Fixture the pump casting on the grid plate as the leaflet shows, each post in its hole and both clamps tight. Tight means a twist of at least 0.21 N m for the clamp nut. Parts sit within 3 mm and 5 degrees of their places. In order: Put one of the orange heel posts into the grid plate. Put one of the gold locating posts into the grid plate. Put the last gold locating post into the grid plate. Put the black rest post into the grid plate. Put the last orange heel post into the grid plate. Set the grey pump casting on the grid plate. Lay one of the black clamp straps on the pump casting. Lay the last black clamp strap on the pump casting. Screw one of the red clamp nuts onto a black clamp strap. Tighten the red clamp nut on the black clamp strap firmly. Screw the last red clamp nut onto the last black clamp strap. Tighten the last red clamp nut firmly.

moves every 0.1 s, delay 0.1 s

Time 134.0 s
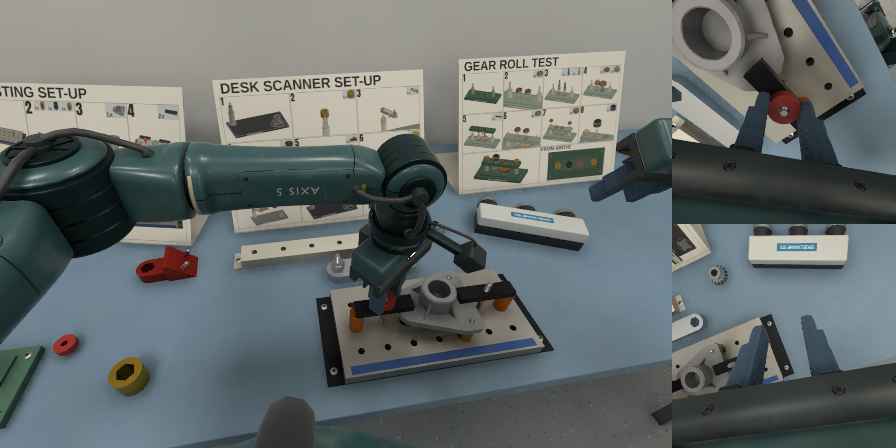C542 R587564333500587550600500499034e632540249 L516600316499600500424499435028e443541302

L500500499499550501500
L500500499499542501500
L500500499499534501500
L500500499499530501500
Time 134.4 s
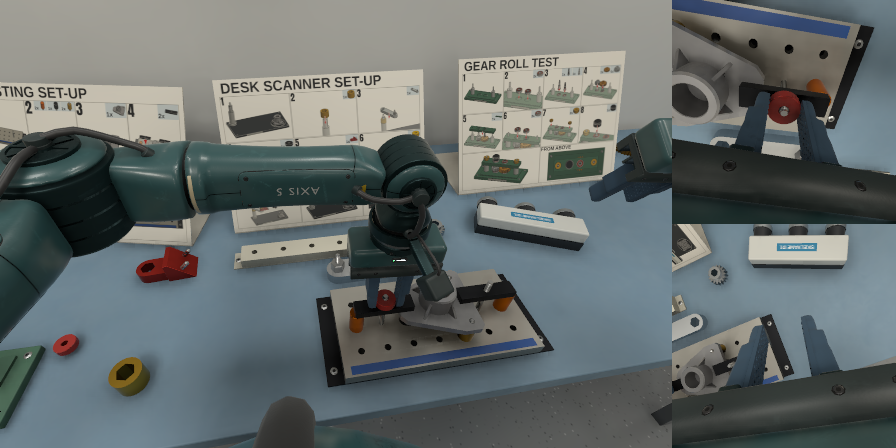C542 R587564333500587550600500499034e632540249 L516600316499600500400499499028e443541302

L500500499499525501500
L500500499500515501500
hold
hold
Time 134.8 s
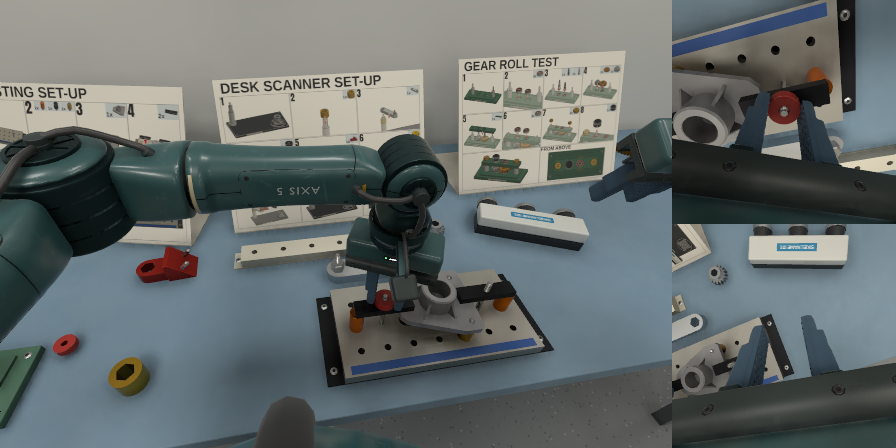C542 R587564333500587550600500499034e632540249 L516600316499600500405499531029e443541302

L500500500499509501500
L500500500499518501500
L500500500500522500500
L500500500500521500500
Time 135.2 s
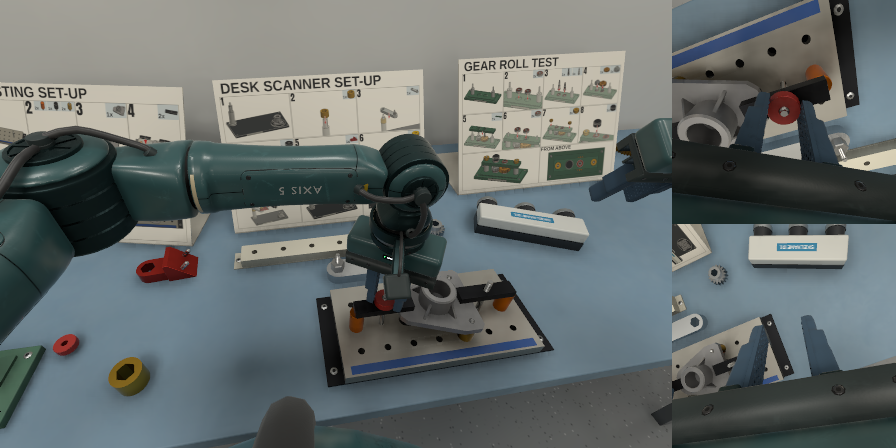C542 R587564333500587550600500499034e632540249 L516600316498600499409498542029e444541302

L500500500500514500500
hold
hold
L500500500500502500512
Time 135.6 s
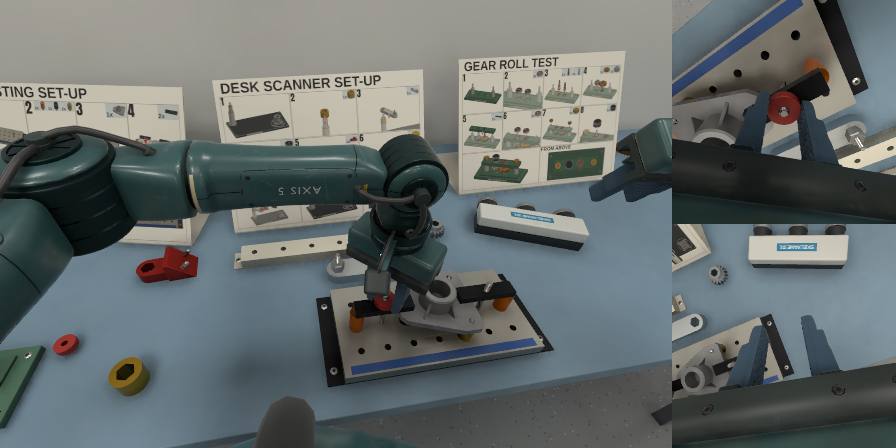C542 R587564333500587550600500499034e632540249 L516600316498600500419499558029e443541302

hold
hold
hold
L500499500
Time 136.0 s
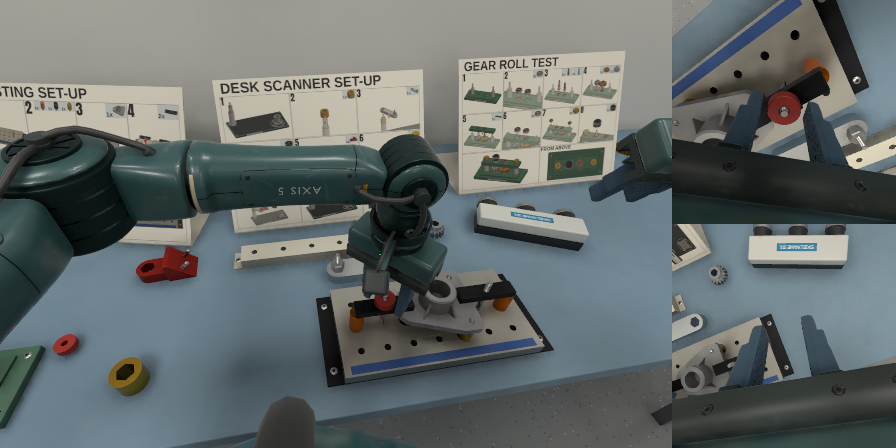C542 R587564333500587550600500499034e632540249 L516600316498600500420499560041e443541302

L500494500
L499487500500498500500
L494480500500492500500
L488476499500484500500
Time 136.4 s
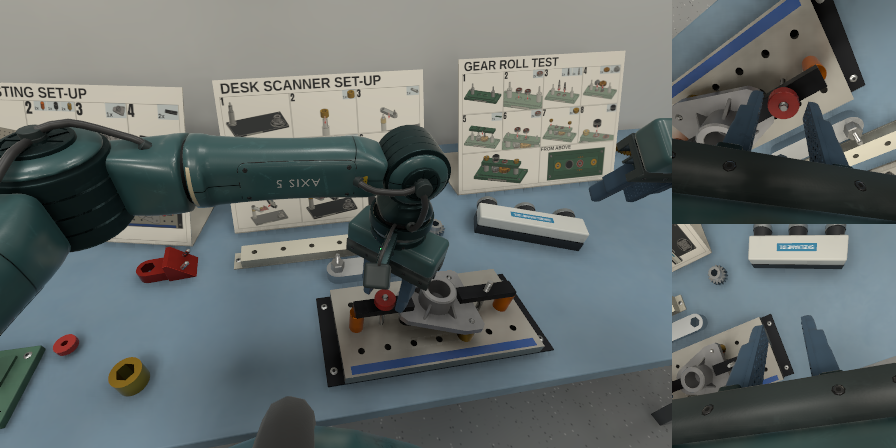C542 R587564333500587550600500499034e632540249 L516597315498600500418499558041e443540302

L481481499500475500500
L477489499500469500500
L475496499500467500500
L475497499500466500514
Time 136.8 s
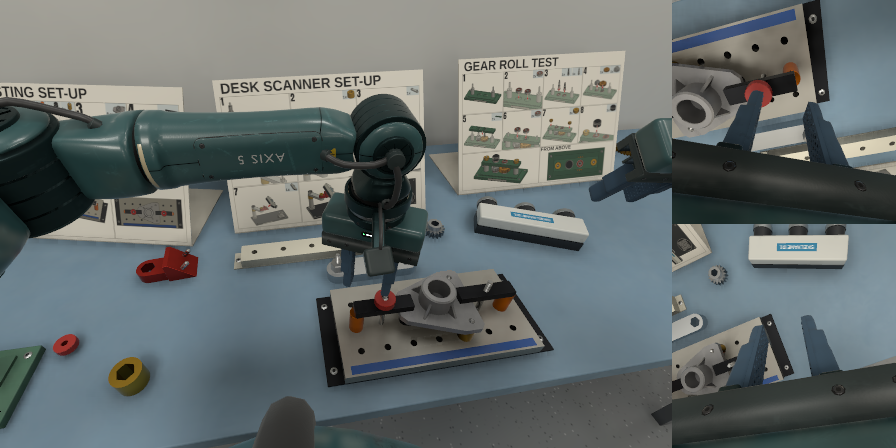C542 R587564333500587550600500499034e632540249 L508590315498600500403498524041e436536302

L475498498499466500500
L475500498499466500500
L474501498500467500500
L474501499500467500500
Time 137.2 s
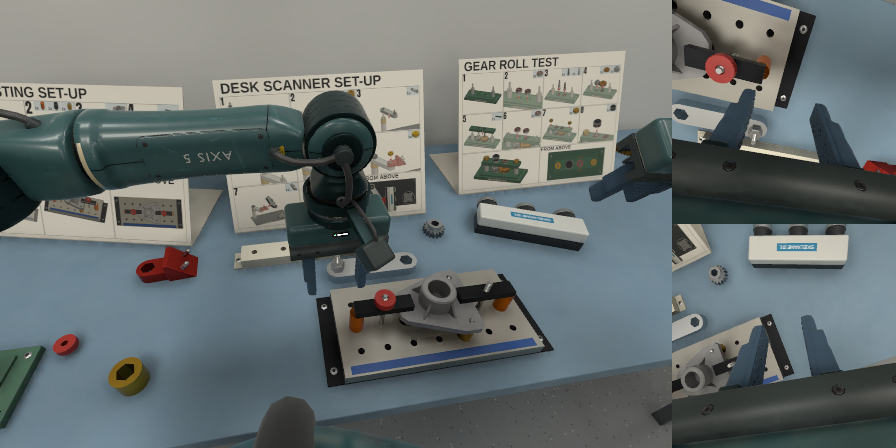C542 R587564333500587550600500499034e632540249 L497589314499600499403499475055e425535300

L475500499500466500500
L475501499500466500500
L475501499500466500500
L474501499499467500500
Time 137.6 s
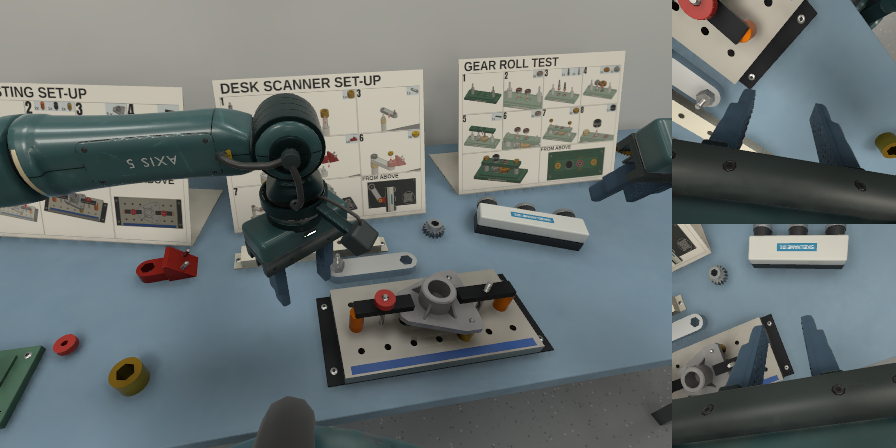C542 R587564333500587550600500499034e632540249 L486590314500600499426499433055e415535297

L474501498499467500500
L475501498500466500500
L475501499500466500500
L475500499500466500500
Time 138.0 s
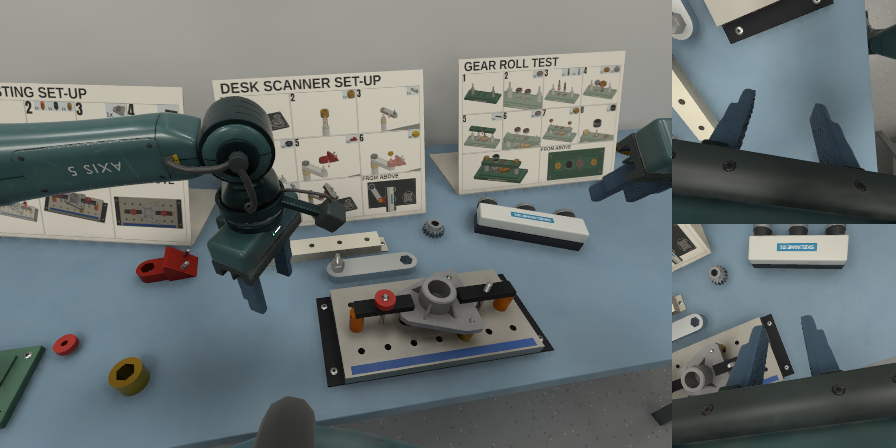C542 R587564333500587550600500499034e632540249 L476590313501600499466499406055e405535293

L475501499500467500500
L475501499500467500500
L475501499500466500500
L474500499500466500500
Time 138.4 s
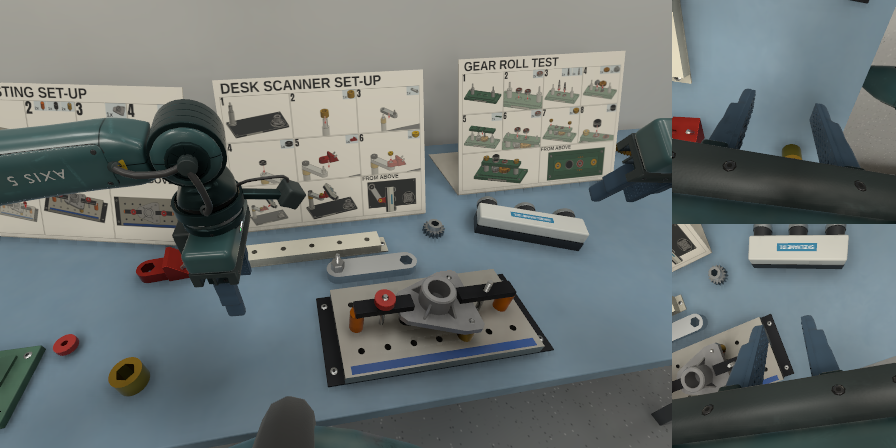C542 R587564333500587550600500499034e632540249 L465590313501600500514499401055e396535287

L474500498500467500500
L474501499499467500500
L475501499499466500500
L475501499500466501500
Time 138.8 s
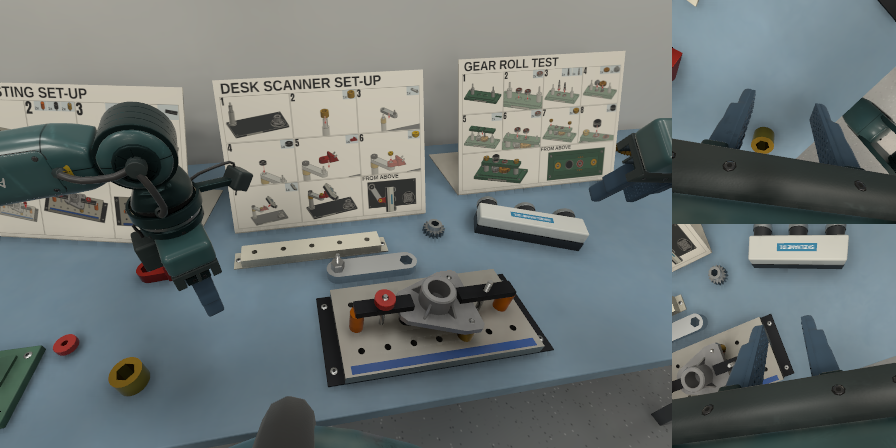C542 R587564333500587550600500499034e632540249 L455591312501600500559499419055e387536280

L475500498500467501500e485497483
L474500499500467500500e484496481
L474501499500466500500
L474502498499466500500
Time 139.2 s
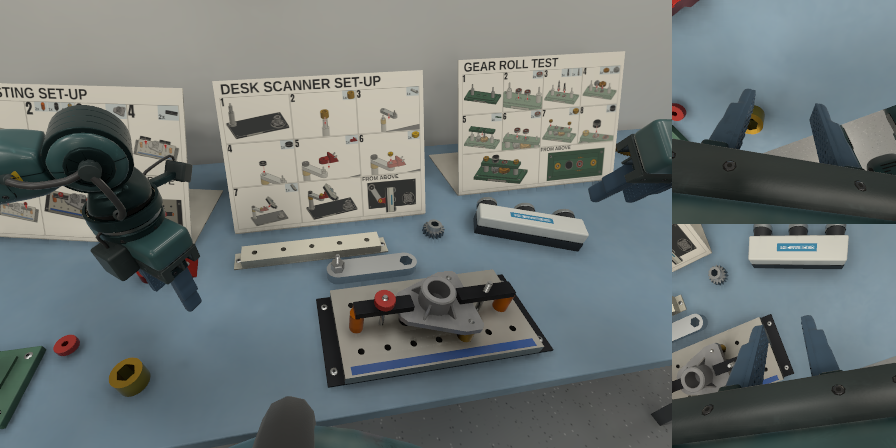C542 R587564333500587550600500499034e632540249 L444591312501600501590499456055e381536272

L475501498499467500500
L475500499500467500500
L474501499500466501500
L474501498500466501500
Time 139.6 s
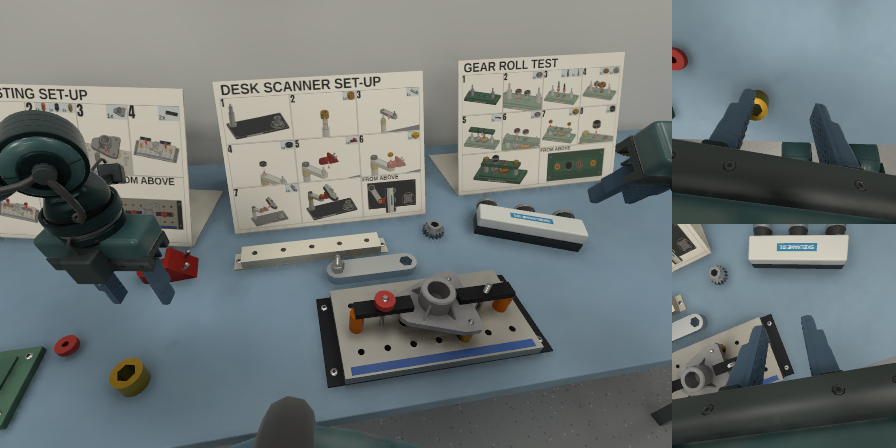C542 R587565333500587550600500499034e632540249 L433592311501600500600499504055e375537265

L475501498500467500500
L475501499500467500500
L475501499499467500500
L475502499499467500500
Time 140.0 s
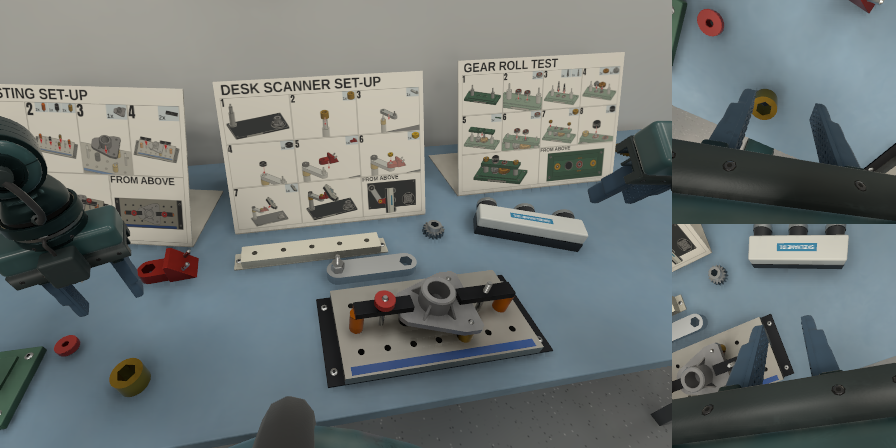C542 R587565333500587550600500499034e632540249 L423592310500600500586500550055e371538257

L475505498500467500500e494498483
L475508499500467500500
L475512499500468500500
L476518499500470500500
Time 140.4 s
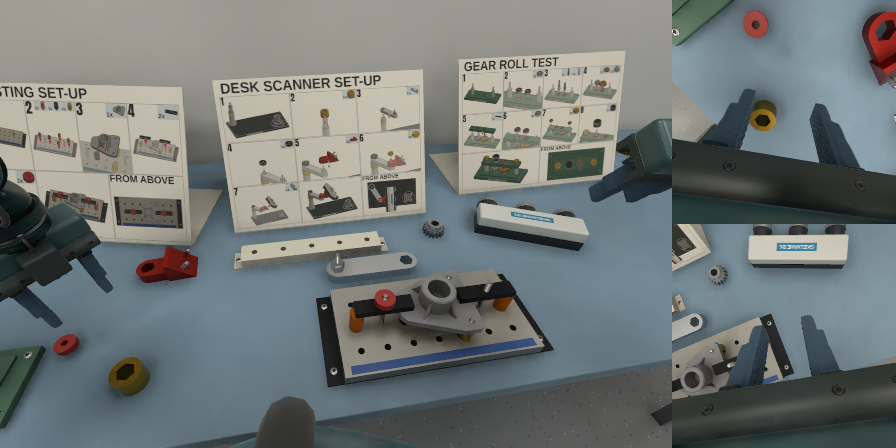C542 R587564333500587550600500499034e632540249 L413594310500600500554500584055e368537250

L480528498500474500500
L485534499500480500500
L492530499500489500500
L497520500500496500500
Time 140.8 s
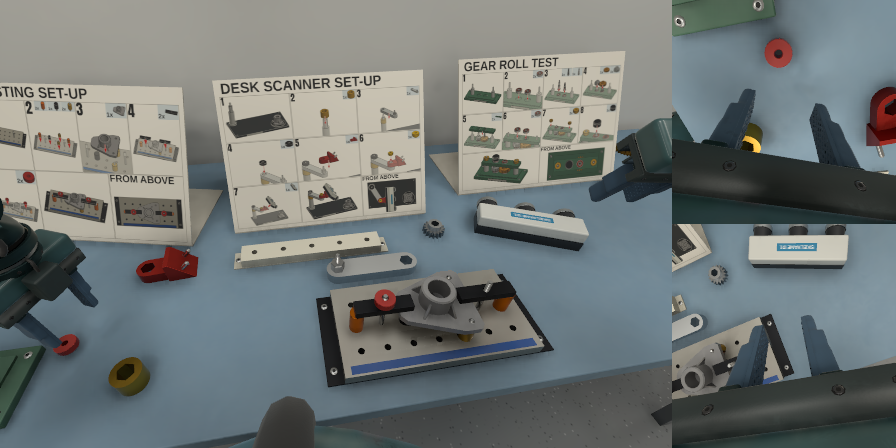C542 R587564333500587550600500499034e632540249 L405606309500600500522500598055e367540245

L500510500
hold
L500500500
hold
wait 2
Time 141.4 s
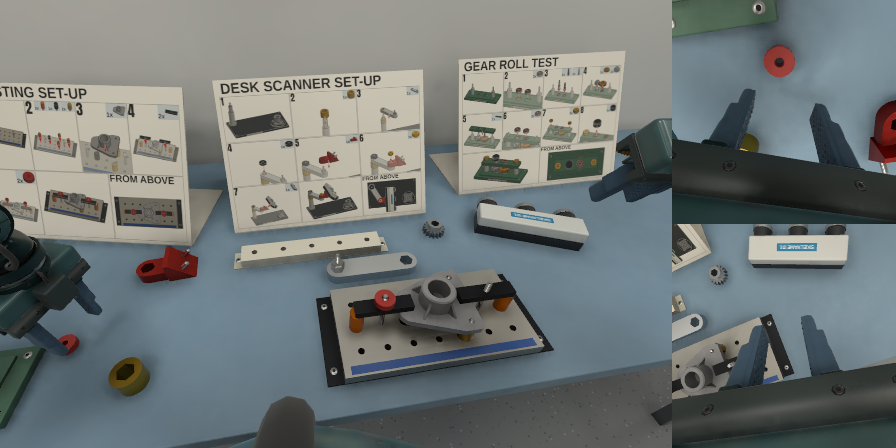C542 R587564333500587550600500499034e632540249 L405610309500600500521500598055e367542245

hold
L501499500
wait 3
L496505500
L491511499500499501500
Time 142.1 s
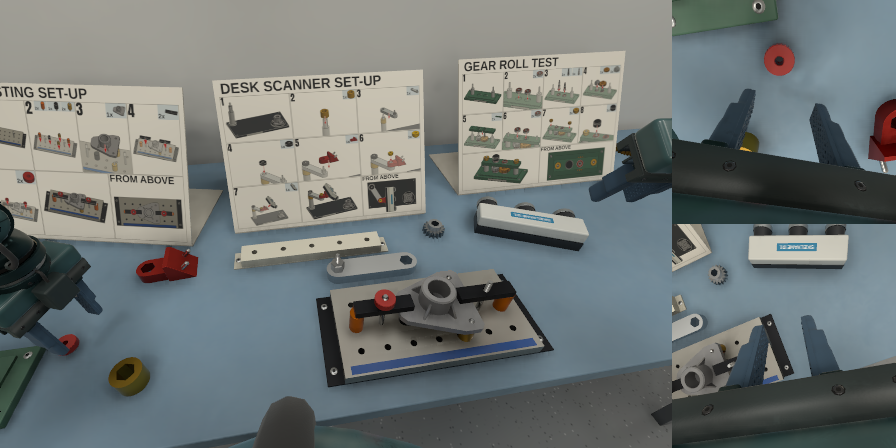C542 R587564333500587550600500499034e632540249 L405609309500600500521500598055e367542246

L485517498
L482520497500499501500
L483518497
L488514498
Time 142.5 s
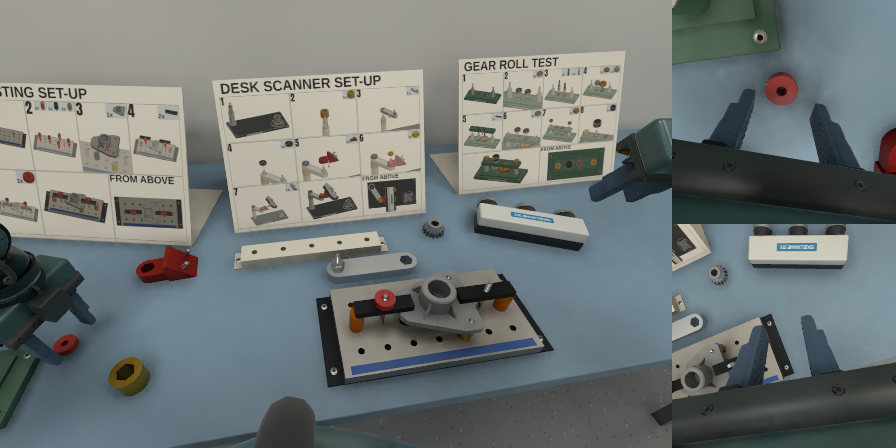C542 R587564333500587550600500499034e632540249 L399617308499600500519501598055e366543244

L494507499
hold
hold
L500500501500500500460
L500500501500500500460
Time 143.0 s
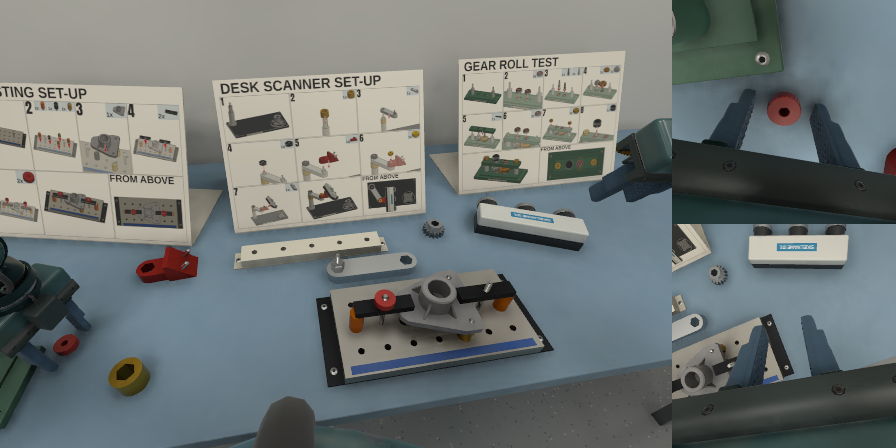C542 R587564333500587550600500499034e632540249 L396619308499600500519500598055e366544243

L500500500500500500460
L500500500500500500460
L500500500500500500464
hold
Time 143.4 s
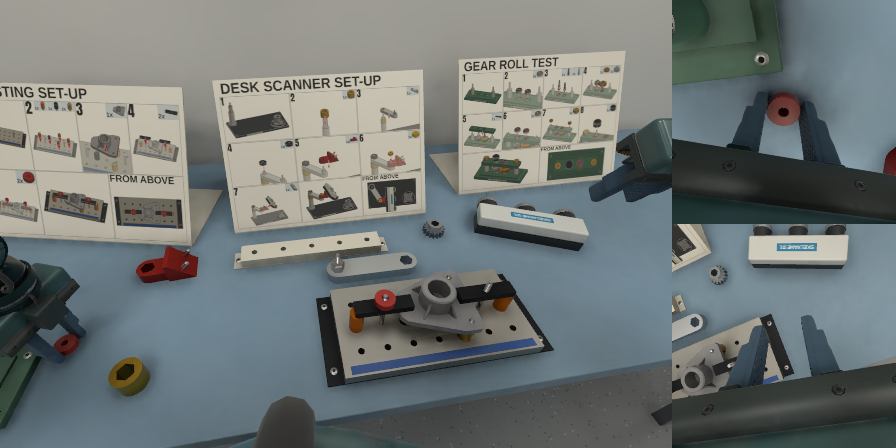C542 R587564333500587550600500499034e632540249 L396619308499600500519500598030e366544243

hold
hold
L504496500
L509490501
L517481503
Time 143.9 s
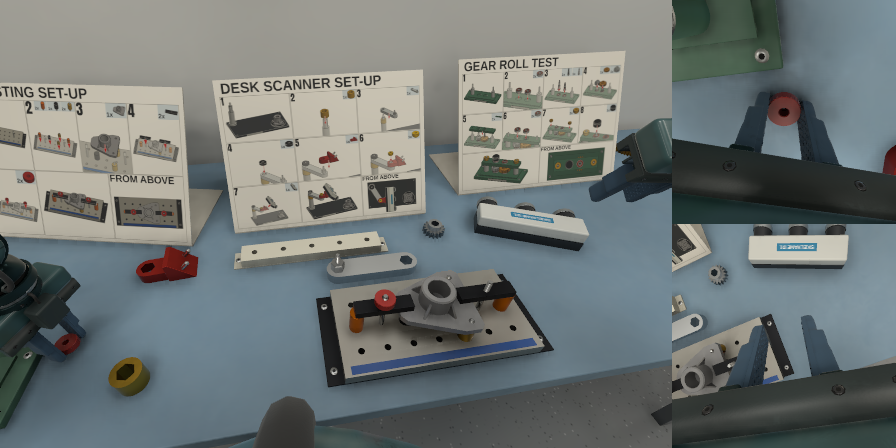C542 R587564333500587550600500499034e632540249 L397618308499600500519500598029e366544243

L525474504
L534469505e504491517
L540469507e507489524
L545472509
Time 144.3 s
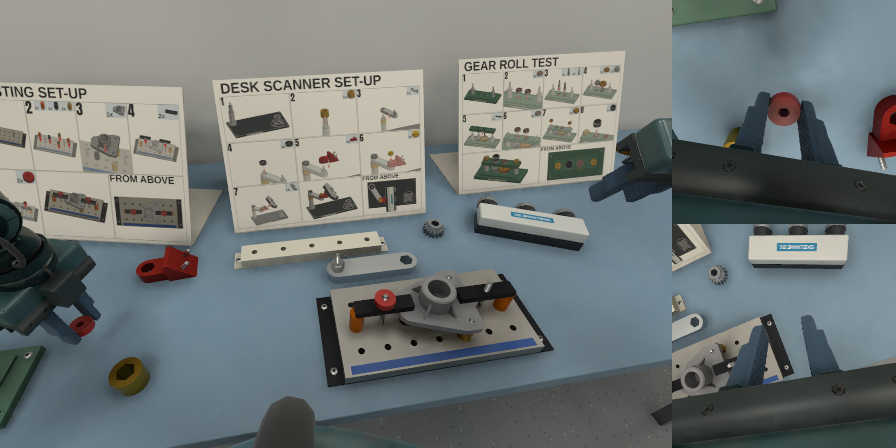C542 R587564333500587550600500499034e632540249 L409607310499600500519500598029e367542247

L548476510
L549479510
L550481511500499500500
L550483511
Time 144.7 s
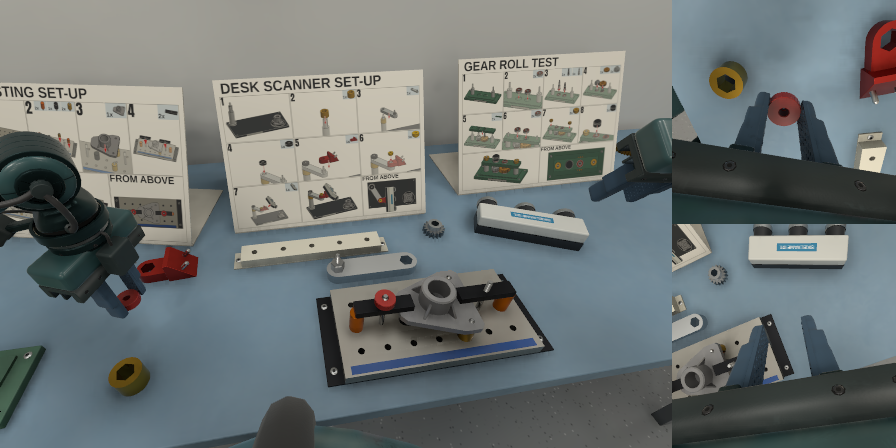C542 R587564333500587550600500499034e632540249 L428597314498600500519501598029e373538261

L550485512e527490537
L546486511
L540488509
L529492506
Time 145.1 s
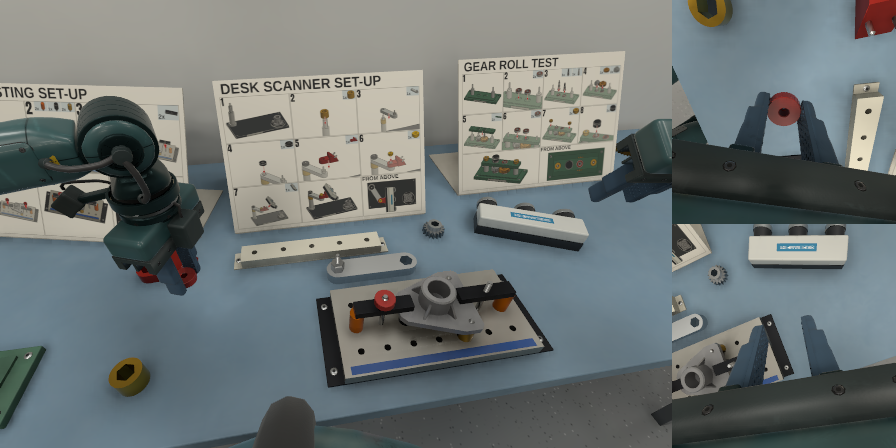C542 R587564333500587550600500499034e632540249 L448591319498600499519501598029e385535277

L518495504
L508498502
hold
L500500500
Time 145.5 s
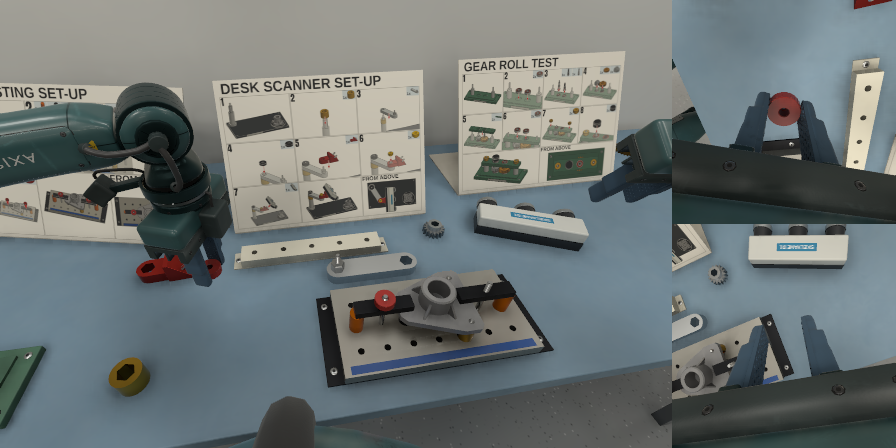C542 R587564333500587550600500499034e632540249 L455589320498600500519501598029e391534283

hold
B500500499
B499496490
B497490473
B495483454
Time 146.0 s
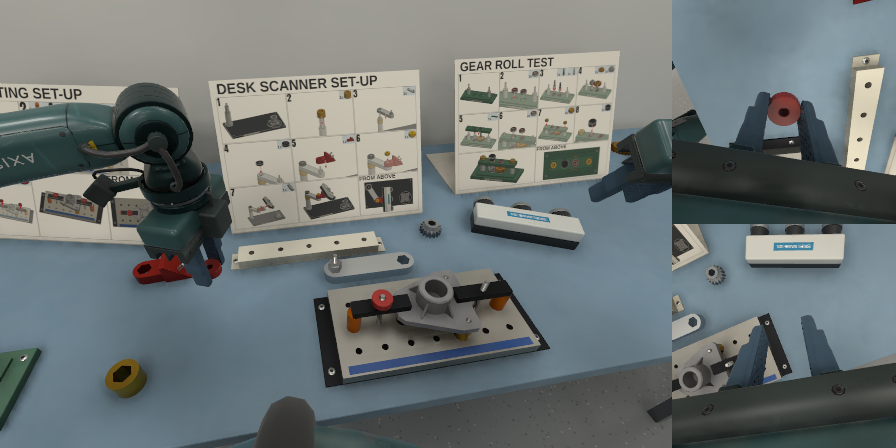C542 R589564332501587550600500498034e633540249 L456589320499600500519501598029e391534283

B493478442
B493477438
B493478441
B495483452
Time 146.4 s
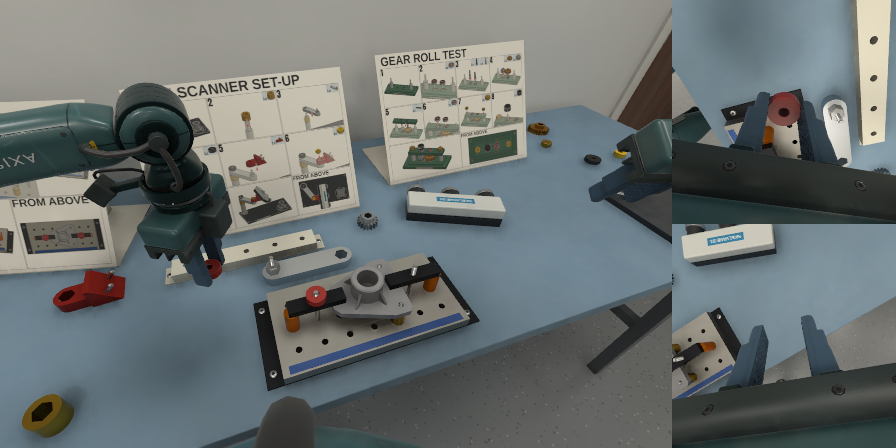C543 R588568332502587550600500496034e628544250 L455593323498600500521501598029e387538285

B497489469
hold
hold
hold
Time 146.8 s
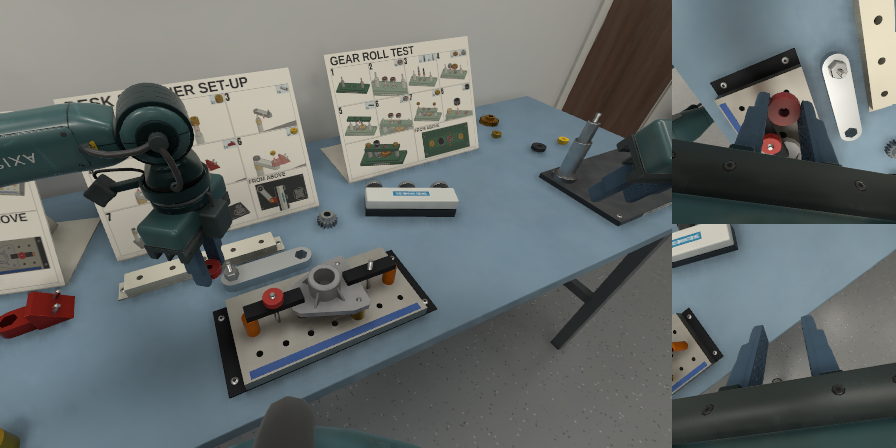C542 R589565335500587550600500499034e633540251 L456590323498600500519501598029e392534286

hold
hold
hold
hold
L505500501
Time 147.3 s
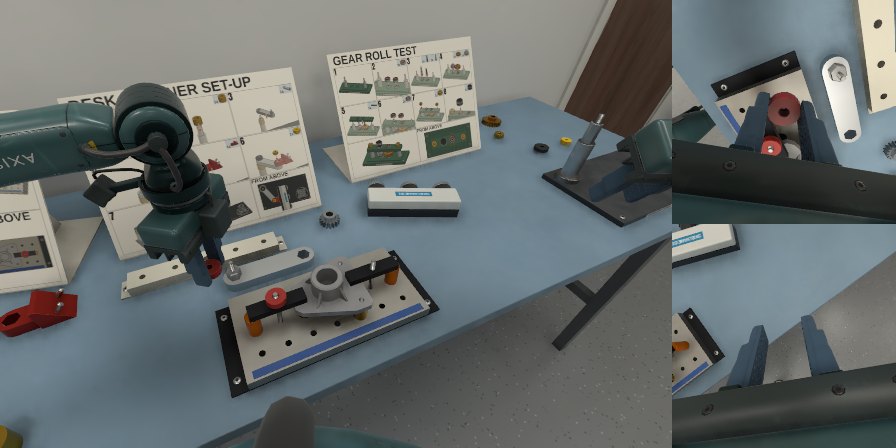C542 R589564335501587550600500499034e634540251 L457590323498600500519501598029e392534286

L511500502
L522500505
L531500507
L541499509
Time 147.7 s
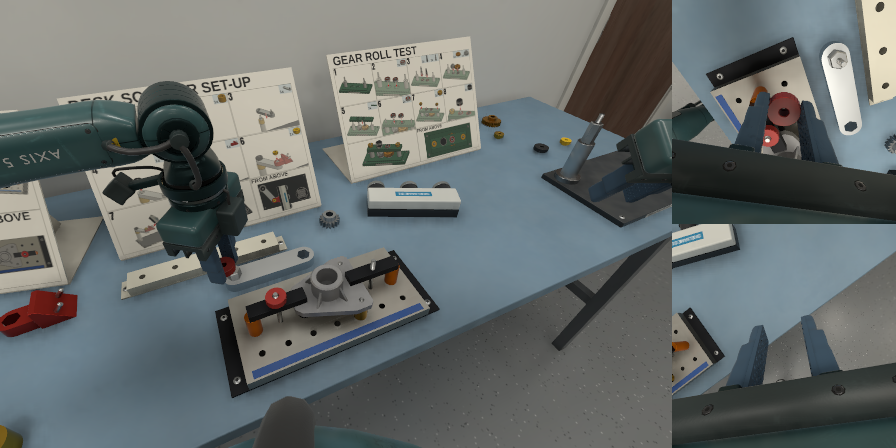C542 R589564335501587550600500498034e634540251 L463590324498600500519501598029e396534289

L547499510
L549500510
L549500510
L549500511
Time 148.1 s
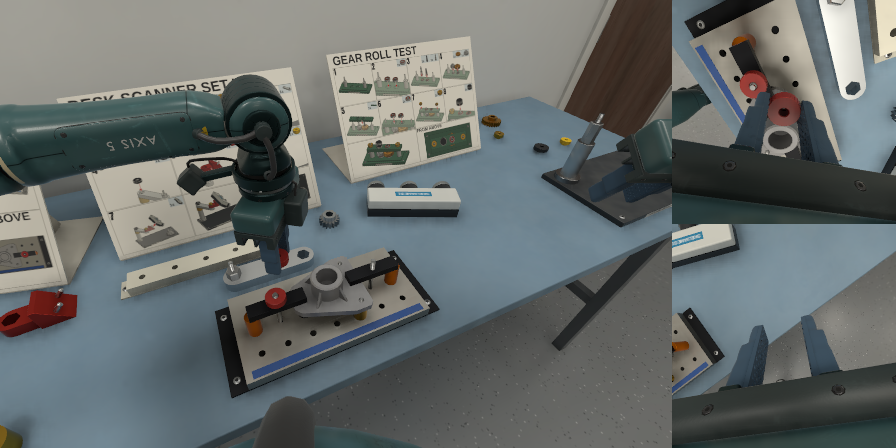C542 R589564335501587550600500498034e634540251 L482590328498600499519501598029e412534298

L549500511
L549502510
L548503510501499499500
L542506509
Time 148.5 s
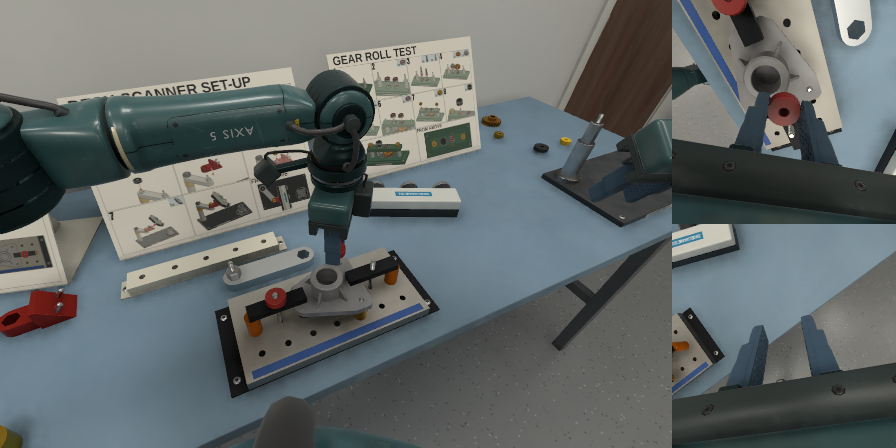C542 R589564335501587550600500498034e634540251 L503590333498600499519501598029e432534304

L534509507
L521511505
L509510503
L502506501500500500500
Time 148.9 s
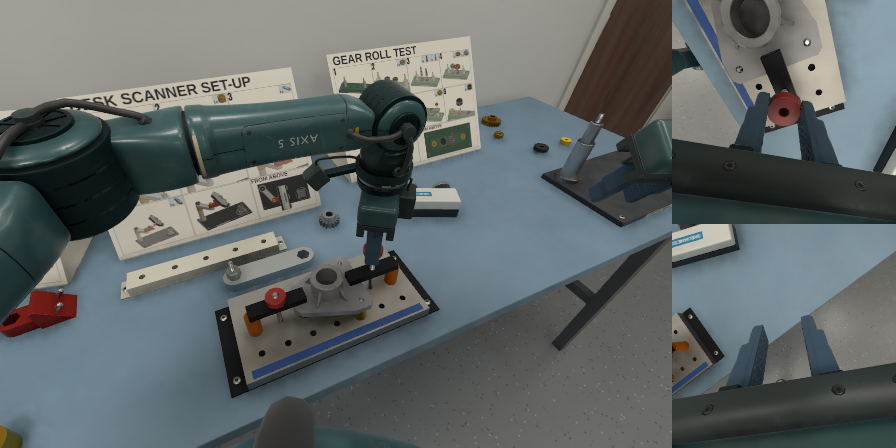C542 R589564335501587550600500498034e634540251 L515594335498600500518500598029e447537305

hold
L500500500
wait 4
L499500500
hold
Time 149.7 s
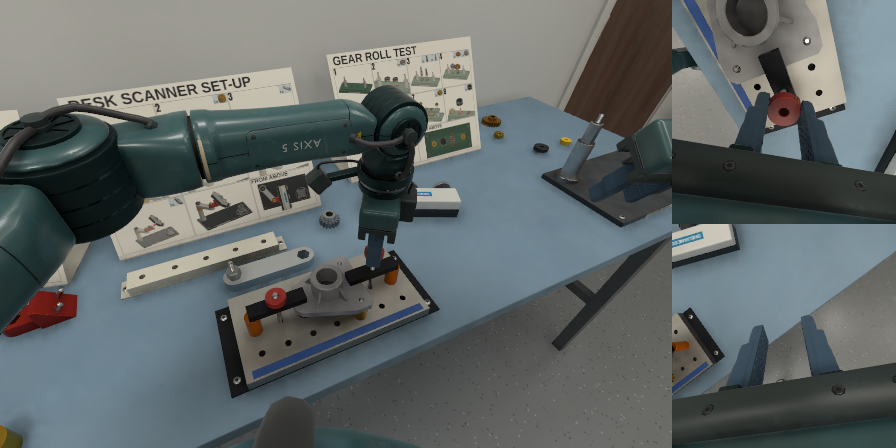C542 R589564335501587550600500499034e634540251 L515595335498600500518501598029e448537305

hold
hold
L500501500
L501502500
L501504499
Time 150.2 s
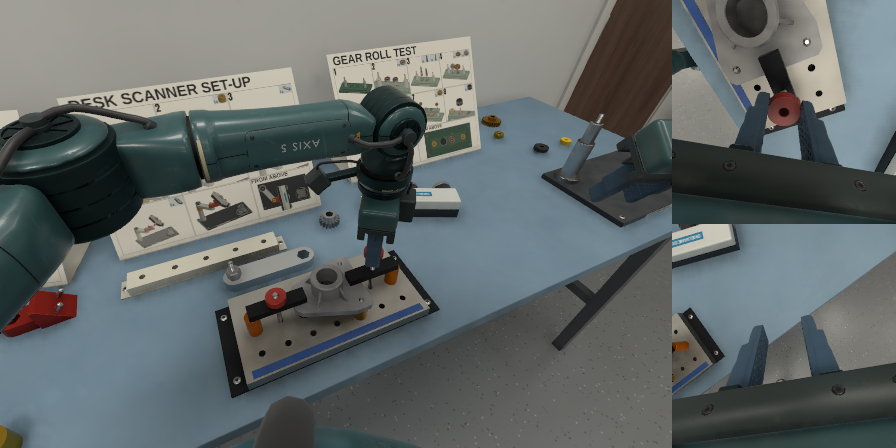C542 R589564335501587550600500498034e634540251 L515595335498600500518501598029e447537305

L501505499
L500506500
L500506500
L500506500
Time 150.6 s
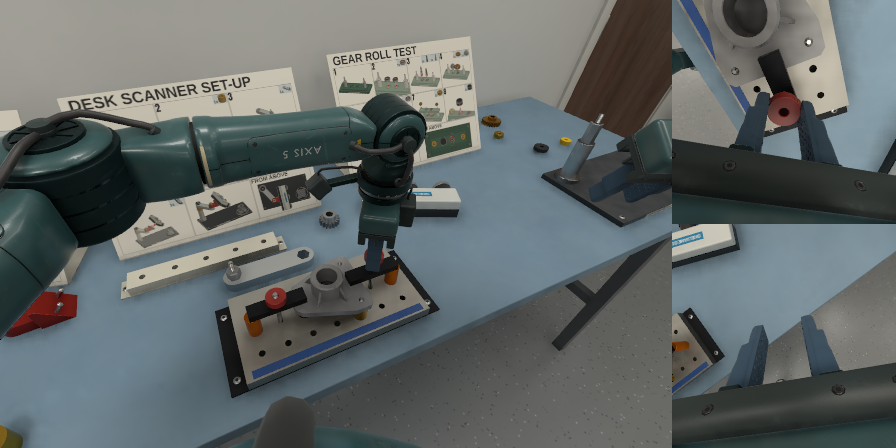C542 R589564335501587550600500499034e634540251 L515597335498600500518501598029e448538305

L500506500
L500506500
L500506500
L500504500
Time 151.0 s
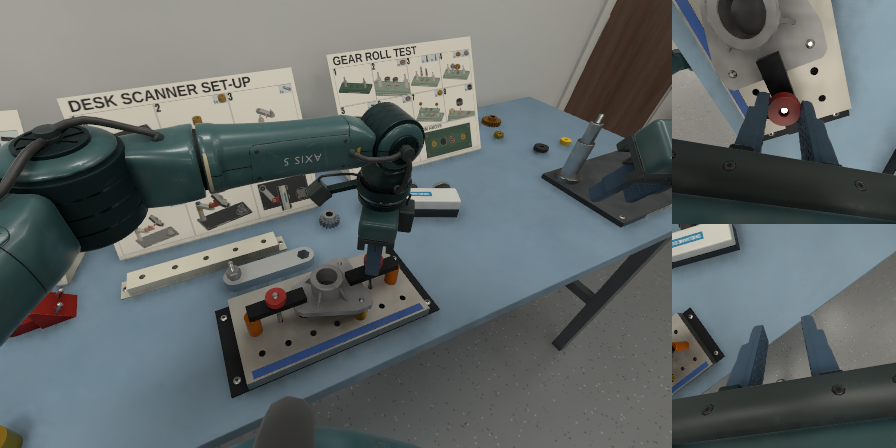C542 R589564335501587550600500499034e634540251 L515599335498600500518501598029e448540305

L500502500
hold
hold
L500502500500522500500
L500502500500543500500
